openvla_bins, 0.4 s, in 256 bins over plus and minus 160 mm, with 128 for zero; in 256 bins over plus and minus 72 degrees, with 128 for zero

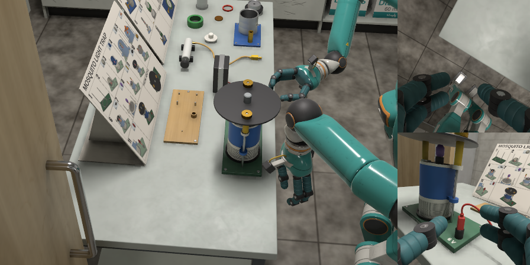R 236 -121 1634, -81 41 -42, -58 -69 44, 34, tips 0 -26 145, 12 25 146, -12 25 146. L 212 135 1287, -1 72 69, -40 -64 66, 30, tips 0 24 145, 12 -23 146, -12 -23 146. Base. Camera 1140, 1 -72 -69

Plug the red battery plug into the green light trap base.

133 120 126 128 128 128 70 128 128 128 128 128 128 128 128 128 128 128 128 128 128 128 60 128 128 128 128 128 128 128 128 128 128 128 128
